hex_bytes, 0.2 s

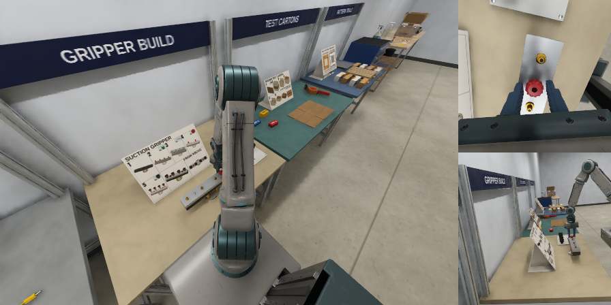R -43 701 505, 0 100 0, 86 0 -52, 36. Base. Camera 826, 0 73 68, 100 0 0

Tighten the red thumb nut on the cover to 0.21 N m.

8077FF7FC8017FE2D7AD2800800800
